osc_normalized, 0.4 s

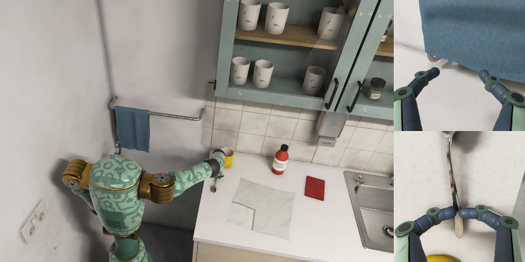R 453 -359 6, 0 0 -100, -1 100 0, 2, tips 0 -8 84, 0 5 83. L 480 189 124, 89 3 45, 45 0 -89, 40, tips 0 26 96, 0 -25 97. Camera -732 -383 1307, 77 9 -64, 16 -99 5

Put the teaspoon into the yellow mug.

[-0.018, -0.002, 0.278, -0.007, -0.312, -0.011, 1.00, 0.000, -0.016, 0.016, 0.000, 0.032, 0.034, 0.000, 0.000, 0.000, 0.000, 0.000, 0.000, 0.03, 0.000, 0.000, 0.000, 0.000, 0.000, 0.000]
